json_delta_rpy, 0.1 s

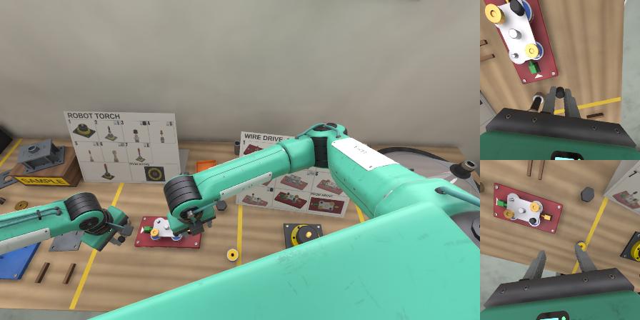R 377 26 183, 2 0 -100, 13 -99 0, 59. L 452 273 103, 0 1 -100, -72 70 1, 17. Base. Head -18 53. Camera 127 -21 814, 57 -19 -80, -31 -95 0

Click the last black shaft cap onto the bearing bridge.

{"right": {"position": {"x": -11.7, "y": -17.6, "z": 0.2}, "rotation": {"roll": 0.0, "pitch": 0.4, "yaw": 0.0}}, "left": {"position": {"x": 8.2, "y": -21.0, "z": -0.2}, "grip": 0.00}}
